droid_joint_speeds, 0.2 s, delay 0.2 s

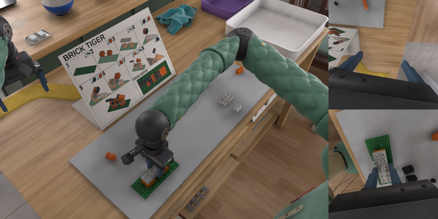R joints 92 13 -85 120 -87 93 9, 505 161 50, 0 0 -100, 99 14 0, 31. L joints 97 49 -70 89 94 -115 41, 820 367 266, 0 0 -100, 0 100 0, 110. Torso joints 461. Camera 126 427 829, 52 -42 -74, -64 -76 -2

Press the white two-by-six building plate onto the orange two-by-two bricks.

[-0.01, -0.01, 0.00, 0.00, -0.01, 0.00, -0.12, 0.83, 0.00, 0.00, 0.00, 0.00, 0.00, 0.00, 0.00, 0.00, 0.000]
